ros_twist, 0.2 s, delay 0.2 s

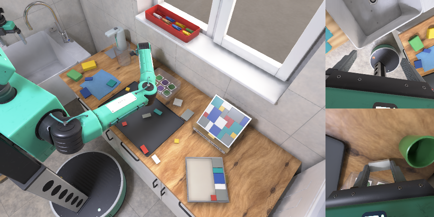R 751 -115 33, 0 -1 -100, 94 34 0, 51. L 349 508 303, 0 0 -100, 59 -80 0, 110. Base. Camera -38 -731 1065, 48 29 -83, 52 -85 0

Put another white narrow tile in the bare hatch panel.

right_twist: {linear: {x: -0.227, y: -0.036, z: 0.059}, angular: {x: 0.00, y: 0.00, z: -0.31}}
right_gripper: {position: 0.046}
left_twist: {linear: {x: 0.000, y: 0.000, z: 0.000}, angular: {x: 0.00, y: 0.00, z: 0.00}}
left_gripper: {position: 0.110}
cmd_vel: {linear: {x: 0.000, y: 0.000}, angular: {z: 0.00}}
